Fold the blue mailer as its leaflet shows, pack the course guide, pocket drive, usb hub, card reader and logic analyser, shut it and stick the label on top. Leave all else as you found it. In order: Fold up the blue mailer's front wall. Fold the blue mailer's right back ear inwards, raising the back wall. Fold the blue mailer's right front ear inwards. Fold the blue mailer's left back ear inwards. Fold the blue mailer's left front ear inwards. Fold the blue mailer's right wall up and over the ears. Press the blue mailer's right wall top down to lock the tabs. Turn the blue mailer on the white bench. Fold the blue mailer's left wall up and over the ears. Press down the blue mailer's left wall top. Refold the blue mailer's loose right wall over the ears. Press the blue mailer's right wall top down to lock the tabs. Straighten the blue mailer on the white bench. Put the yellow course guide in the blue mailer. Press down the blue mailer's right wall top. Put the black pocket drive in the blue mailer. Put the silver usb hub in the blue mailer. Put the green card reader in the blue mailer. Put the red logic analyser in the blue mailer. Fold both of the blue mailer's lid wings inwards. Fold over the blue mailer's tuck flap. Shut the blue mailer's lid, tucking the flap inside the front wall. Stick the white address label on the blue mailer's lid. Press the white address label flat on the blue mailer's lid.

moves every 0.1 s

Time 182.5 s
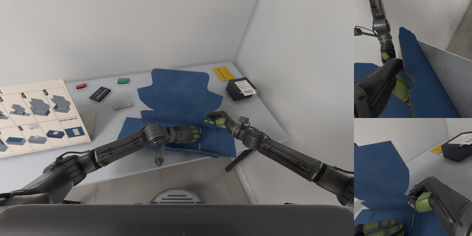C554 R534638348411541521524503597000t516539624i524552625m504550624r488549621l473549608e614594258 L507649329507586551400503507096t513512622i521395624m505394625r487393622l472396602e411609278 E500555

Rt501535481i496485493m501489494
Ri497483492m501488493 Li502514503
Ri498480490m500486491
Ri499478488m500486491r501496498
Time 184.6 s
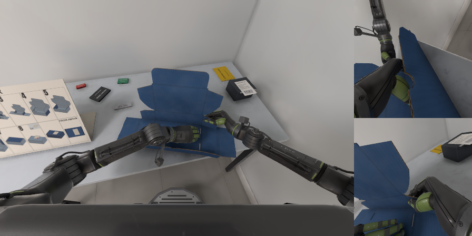C554 R534638348411541521524503597000t515540624i522552625m504551624r488549621l473549608e615593258 L507649329507586551400504507096t513512622i521395624m505394625r487393622l472396602e411609278 E500555

R499499500501490500500
R500498500502486500500
R500498500502485500500m500488493
R500498499503487499500
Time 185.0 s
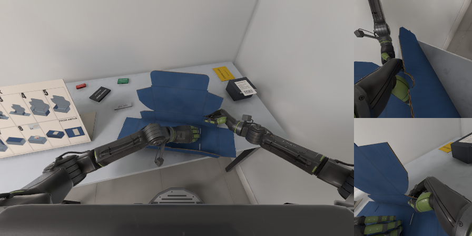C554 R534638348409540507508501600000t515539624i522552625m504551624r488549622l473549608e615590263 L507649329507586551400504507096t513512622i521395624m505394625r487393622l472396602e411609278 E500555

R500497497504488499500m501489494r500496498
R500497495507491498500m502492496
R499497493511494496500t502535480m501490494
R498498492513497495500i497482491m499487492r501495498
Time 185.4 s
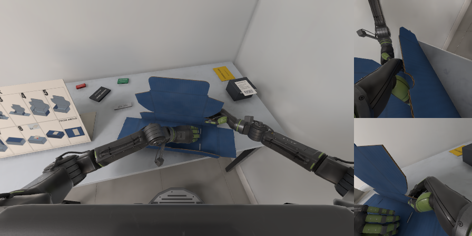C554 R534638346410544500495490599000t515539624i522552625m504551624r487550622l473549608e614591263 L507649328507586550400504507096t513512622i521395624m505394625r487393622l472396602e411609277 E500555

R498498491513498495500m501489494
R498499491513499495500
R498499491513499495500i498480490r501494497
R498500490513500494500t503535481m503492496
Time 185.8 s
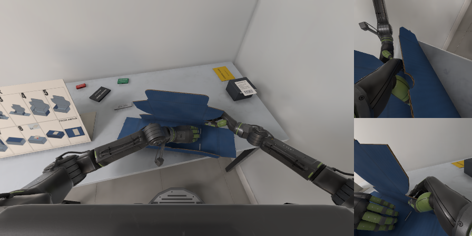C554 R534638344413549508492471595000t514540624i521552625m501551624r487549622l473549608e613597256 L507649329507586550400504508096t513512622i521395624m505394625r487393622l472396602e411609278 E500555

R498500490513501494500 Li501514503
R499501491513501494500
R499501491513501494500i498479489m501489493
R499501493509501495500
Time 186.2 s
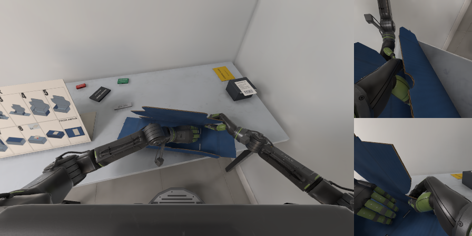C554 R534639341418554519491454588000t514540624i521552625m503551625r487549622l473549608e609603248 L507649328507586550400504508096t513512622i521395624m505394625r487393622l472396602e411609278 E500555

hold
R500499498501500499500i497482491m503492496r502494497
hold
R500499498
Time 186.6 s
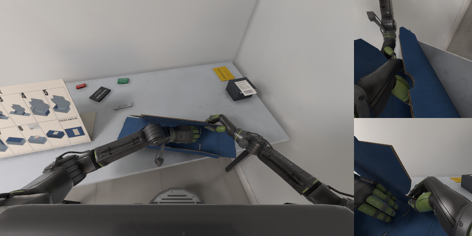C554 R534639340419554522490451587000t515539624i523552625m504551625r488549622l473549608e608604246 L507649328507586550400504508096t513512622i521395624m505394625r487393622l472396602e411609278 E500555

Rm501489494
hold
Rt503536480m499487492
Rm498485491
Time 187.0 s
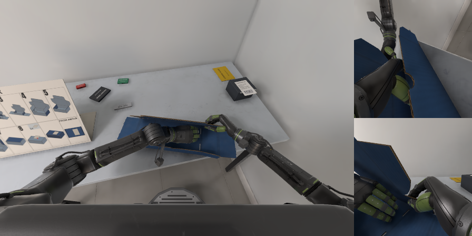C554 R534639340419554522490451587000t515539624i523551625m507551625r488549622l473549608e608604246 L507649328507586550400504508096t513512622i521395624m505394625r487393622l472396602e411609278 E500555

hold
Rm499488493
Rt504536480m501491495
Rm500489494
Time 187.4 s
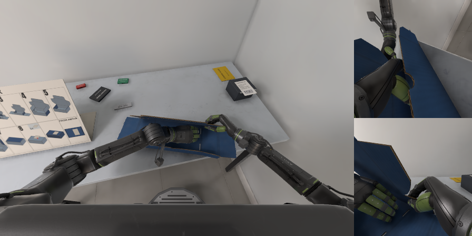C554 R534639340419554522490451586000t515539624i523551625m507551624r488549622l473549608e608604246 L507649328507586550400504508096t513512622i521395624m505394625r487393622l472396602e411609278 E500555

Rm498487492
hold
hold
Rm499489493
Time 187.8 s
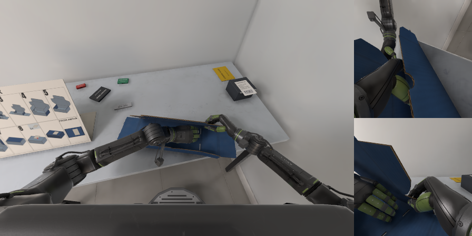C554 R534639340419554522490451586000t515539624i523551625m505551624r488549622l473549608e608604246 L507649328507586550400504508096t513512622i521395624m505394625r487393622l472396602e411609278 E500555

hold
hold
R500498500495500502500t504536480m497485491
R500497504489500505500
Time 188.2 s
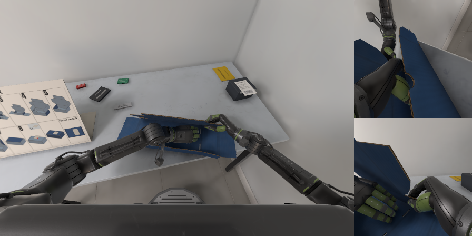C554 R534639341418554520491455589000t515539624i523551625m506551624r488549622l473549608e609603247 L507649329507586550400504508096t513512622i521395624m505394625r487393622l472396602e411609278 E500555

R501497506485500506500
R501497507484500506500m499489494
R501497506484501506500
R501498506484503506500m500491495 Li501514503
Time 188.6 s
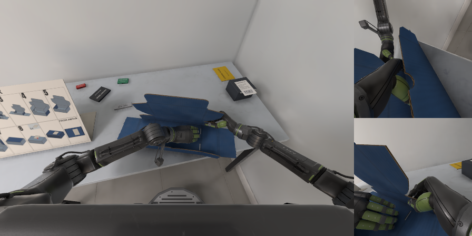C554 R534638344413549509496474597000t515539624i523551625m503550624r488549621l473549608e613597255 L507649328507586550400504508096t513512622i521395624m505394625r487393622l472396602e411609278 E500555

R501498506485504506500m501494497
R500499506485504505500
R500499505485506504500
R500498504485508503500
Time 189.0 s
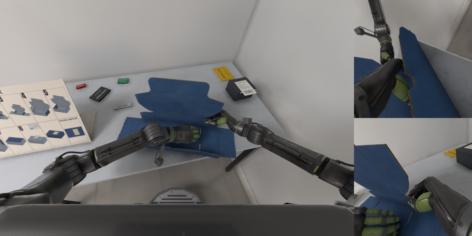C554 R534638346411545507505495600000t515539624i523552625m503551624r488549621l473549608e615590261 L507649329507586550400504508096t513512622i521395624m505394625r487393622l472396602e411609278 E500555

R499499504486509502500
R499499504487509502500
R499499502491507502500
hold
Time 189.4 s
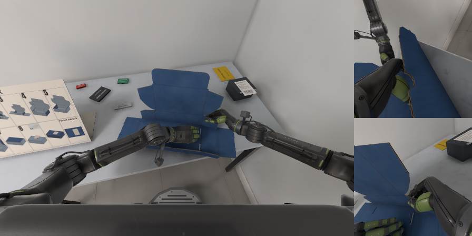C554 R535638348411544511516510598000t515539624i523552625m503551624r488549621l473549608e617585266 L507649329507586551400504508096t513512622i521395624m505394625r487393622l472396602e411609278 E500555

hold
hold
hold
R508497496496505497500t503525489i497488495m501495498r500497498
R517497492492509494500t501506498i499497499m500499500r500499500
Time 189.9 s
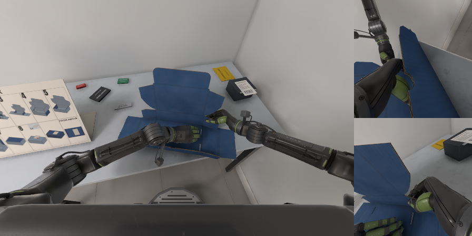C554 R537637347413547513521513597000t515539624i521552625m504551625r488549621l473549608e618583266 L507649329507586551400504508096t512510622i521396624m505394625r487393622l472396602e411609278 E500555

R523497491492509494500t500498500i501501500m500501500r500501500l500502500
R525497491495506494500t500497500i501503500m500503500r500503500l500504500
R526498489497503495500t499494500i501506500m500508500r500510501l499507500
R524498489498501496500t499482499i500515499m500515499r501518500l499520501
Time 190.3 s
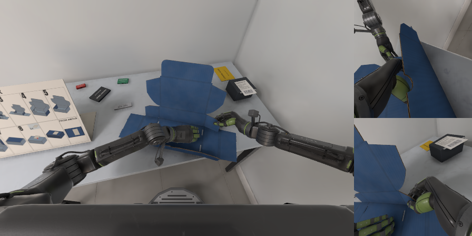C554 R546637344417554516529517594006t515535624i523556625m503555625r488554622l473553608e623573263 L507649329508586551400504508096t511508622i520396624m505394625r487393622l472396602e411609278 E500555

R522498490498500497500t500485500i499518499m500514500r500520500 Lt509500501i502513504
R519497492499499497500t500491500i498512500m500512501r500512499l500513501 Lt510500501
R511498495r499506500l501507500 Li502512503
R503499498
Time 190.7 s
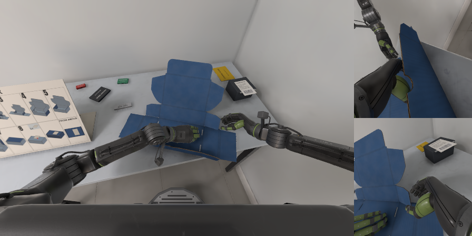C554 R554636340419557515530517594037t515521624i521573625m503572625r488572622l472573609e626568259 L507649329508586551400504508096t511509623i520397625m505394625r487393622l472396602e411609278 E500555

Ri500499500 Li503510502
Rl500501500
Rm501500500 Lt510500500
Li503512503
R498500501
R498500502
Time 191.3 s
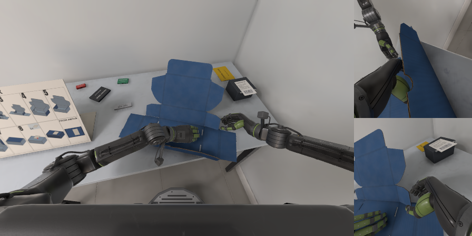C554 R553636340419557515529517594036t515521624i521572625m504572626r487573622l473575609e626568259 L507649329507586551400504508096t511508622i521396625m505394625r487393622l472396602e411609278 E500555

hold
hold
hold
hold
Lt510500501
hold
hold
hold
Lt511500500i503512503
hold
hold
hold
hold
hold
Li503512503
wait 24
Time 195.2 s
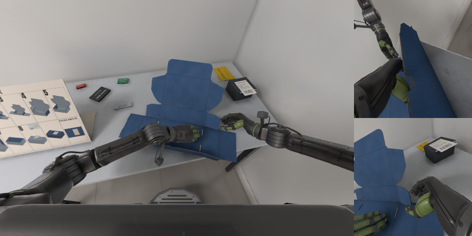C554 R553636340419557515530517594036t515521624i521572625m504572626r487573622l473575609e626568259 L507649329508586551400504508096t512508622i521397625m505394625r487393622l472396602e411609278 E500555

L491500501495499503500
L487490503492499503500
L481489506490500503500
L477493507488500502500t497502501i500499500
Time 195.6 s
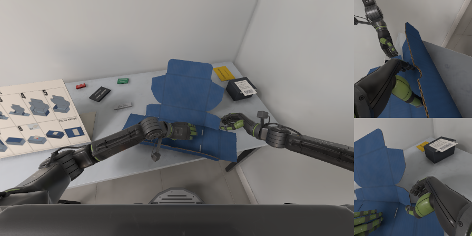C554 R553636340419557515530517594036t515521624i521572625m504572626r487573622l473575609e626568259 L502646330505590542400502507092t522509623i524408628m505394625r487393622l472396602e408605281 E500555

L474498508487500502500t494503501i498489498
L474499508487501502500t494503500i498488497
L474498509487501502500
L476499508488500501500i499496499
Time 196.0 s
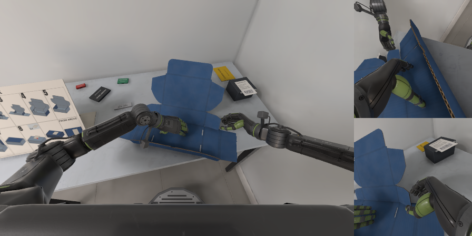C554 R554636340419557515529517594036t515521624i521572625m504572626r487573622l473575609e626568259 L491646333502597524400500508096t515512623i522396625m505394625r487393622l472396602e404599285 E500555

L483503505491500501500i499498499
L490508502494500501500
L495511500496500500500
L498512500
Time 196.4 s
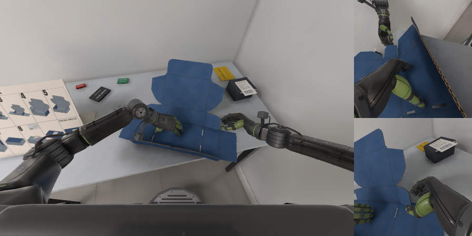C554 R554636340419557515530517594036t515521624i521572625m504572626r487573622l473575609e627568259 L487648334502599514400501508096t515512623i521397625m505394625r487393622l472396602e403598286 E500555

L498510499500500501500m499499500
Li500496498
Li501495499
Li501495498
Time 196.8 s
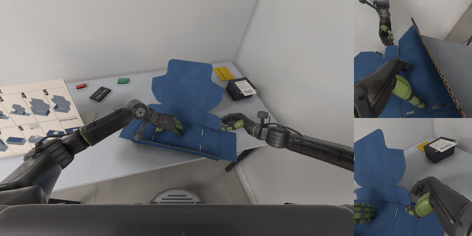C554 R554636340419557515530517594036t515521624i521572625m504572626r487573622l473575609e626568259 L487649335503599514400502508096t515513623i520396625m504394624r487393622l472396602e403598286 E500555

R499500501500499499500 Lt501499500i501495498
R500503503502495497500
R501508505503490495500 Lt501498501m499498502
R500511507504488494500 Li500502501
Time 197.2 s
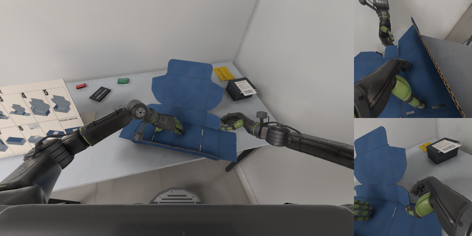C554 R554638341421560510523514596036t515521624i521572625m504572626r487573622l473575609e626567262 L487649335503599515400502508096t515513622i521392623m504394624r487393622l472396602e403598286 E500555

R499510507504489494500
R495507505503493496500 Lt501498501
R489502504
R485500503500499500500
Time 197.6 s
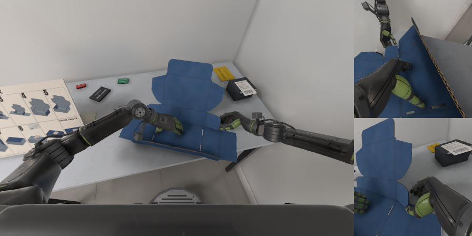C554 R552642344423564505513508599036t515521624i521572625m504572626r487573622l473575609e624568267 L487649335504599515400503508096t515513623i521394624m504394625r487393622l472396602e403598286 E500555

R484498502
R489495497 Lt501498501m499497501
R493491491
R496489489
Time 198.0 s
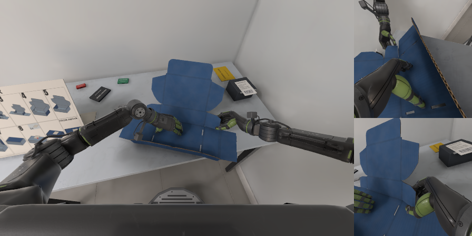C554 R547640342423564504513509599036t515521624i521572625m504572626r487573622l473575609e624568268 L487649335504599515400503508096t515512623i521394624m504394626r487393622l472396602e403598286 E500555

R494488489 Lm498497500
R491488490
R489489491
R488490492 Lt502498501
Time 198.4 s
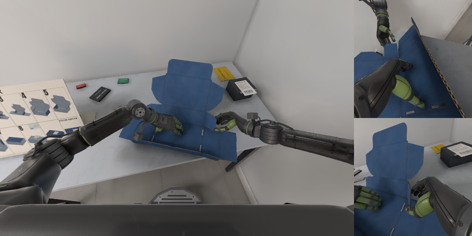C554 R544635338423564504513509599037t515521624i521573625m504572626r487573622l473575609e625565266 L487649335504599515400502508096t515512623i521394624m504394625r487393622l472396602e403598286 E500555

R486491493
R484492494e498498506
R482492495
R480494498
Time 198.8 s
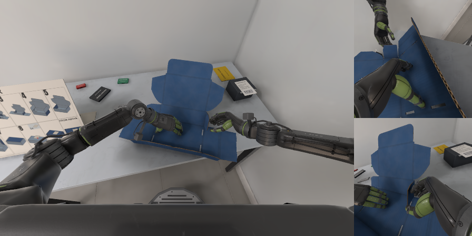C554 R538631335423564505513508599037t515521624i521572625m504572626r487573622l473575609e625565268 L487649335504599515400502508096t515512623i521394624m504394625r487393622l472396602e403598286 E500555

R480496500
R480498502
R483499504i499500501
R485501505
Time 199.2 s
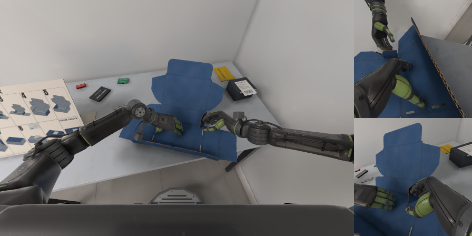C554 R530631336423564504513509599036t515521624i521572625m504572626r487573622l473575609e622567273 L487649335504599515400502508096t515512623i521394624m504394625r487393622l472396602e403598286 E500555

R486501506
R488503507
R489503507i501500500
R491503506
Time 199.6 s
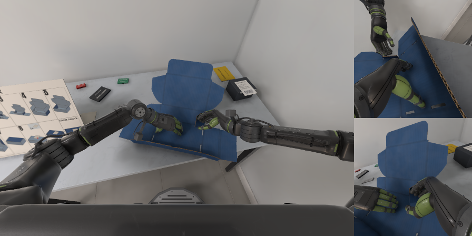C554 R524632338423564504513509599036t515521624i520572626m504572626r487573622l473575609e619570277 L487649335504599515400502508096t515512623i521394624m504394625r487393622l472396602e403598286 E500555

R494503505i501500499
R495503504
R497502503i500501499
R498501502i500501500
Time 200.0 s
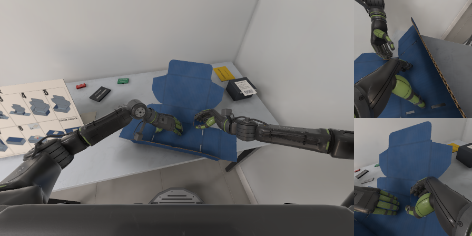C554 R522633340423564504513509599036t515521624i521572625m504572625r487573622l473575609e617571279 L487649335504599515400502509096t515512623i521394624m504394625r487393622l472396602e403598286 E500555

R499500501 Lt502499500
hold
Lm498497500
Lm498497501
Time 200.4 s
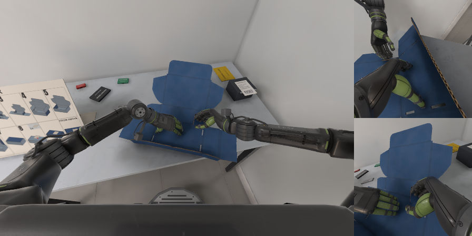C554 R522633340423564504513509599037t515521624i521572625m504572625r487573622l473575609e617572279 L487649335504599515400502509096t515512623i521394624m504393625r487393622l472396602e403598286 E500555

Rm499501499 L499509499
Li500501500
Rm499501500
R501500500 Lm500498501
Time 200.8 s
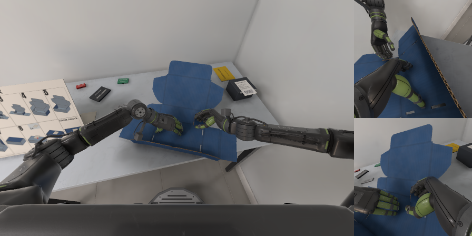C554 R522633340423564504513509599037t515521624i521572625m503572625r487573622l473575609e617571280 L487649335504599515400503509096t515512623i521394624m503392625r487393622l472396602e404598286 E500555

Lt502501499m500499500
Rm501500500 Lt501502499
Lt502504498
Lm500500501
hold
Lm501500501
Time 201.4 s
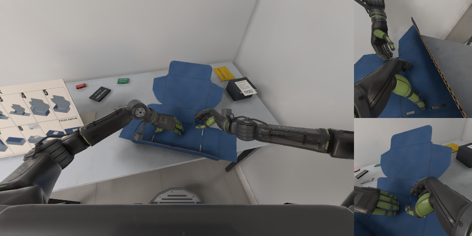C554 R522633340423564504513509599037t515521624i521572625m504573625r487573622l473575609e617571279 L487649335504599515400503508096t516514621i521395624m503392625r487393622l472396602e404598286 E500555

Lt501502499
Lt500502499m501501501
R499499499
hold
Li499501500
Li499503501m501501502
Lt500501500i499504501
Li499505502m501502502
Lt499501499i500505501
Li500505501
